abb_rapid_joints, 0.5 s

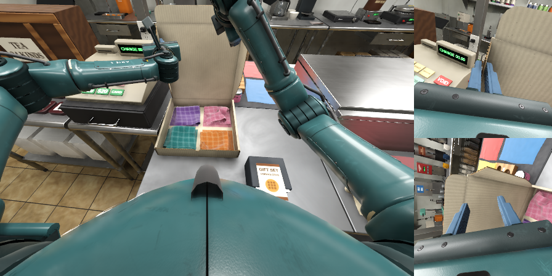R joints 71 2 -40 90 1 -106 -76, 620 -76 365, 83 -20 -53, -56 -40 -73, 54. L joints 91 29 -99 90 0 -80 -82, 689 176 313, 95 31 0, 31 -95 -1, 8. Torso joints 436. Base. Head 0 52. Camera 104 0 497, 62 0 -79, 0 -100 0
T_ROB_R: MoveAbsJ [71.1,2.1,-39.8,90.2,1.4,-106.4,-75.9], vmax, fine, tool0;
T_ROB_R: g_MoveTo 54.1;
T_ROB_L: MoveAbsJ [91.5,28.8,-98.8,90.1,-0.2,-79.5,-82.3], vmax, fine, tool0;
T_ROB_L: g_MoveTo 8.1;
Set_torso [435.8];
Set_base [0.0,0.0,0.0];
Set_head [0.0,52.0];

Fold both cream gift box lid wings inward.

T_ROB_R: MoveAbsJ [78.3,-5.3,-31.2,75.8,3.7,-106.6,-68.0], vmax, fine, tool0;
T_ROB_L: MoveAbsJ [90.9,24.7,-98.3,86.2,0.6,-85.4,-82.6], vmax, fine, tool0;
T_ROB_L: g_MoveTo 8.2;
Set_base [-0.2,0.0,0.0];
Set_head [-0.1,51.9];
